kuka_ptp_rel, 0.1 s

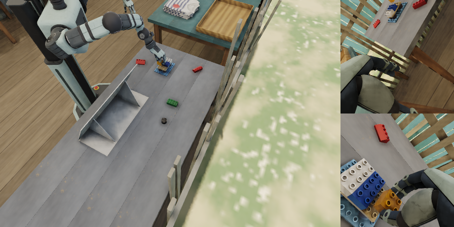R joints 114 2 53 88 70 9 25, 560 -84 82, 0 0 -100, 86 -51 0, 26, tips 12 20 104, 19 58 105, 5 58 105, -8 36 47. L joints 147 21 -59 123 -60 -21 -83, 342 379 127, 0 0 -100, -71 71 0, 78, tips 13 6 104, 20 -84 106, 5 -85 105, -8 -34 55. Torso joints 631. Base. Camera 570 -1001 945, 3 52 -86, 100 -5 1

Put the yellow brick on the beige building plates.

R: PTP_REL {A1 -0.78, A2 -0.29, A3 -0.39, A4 -0.41, A5 -0.40, A6 0.50, A7 0.13}
R: GRIP(10.9)
L: GRIP(79.0)
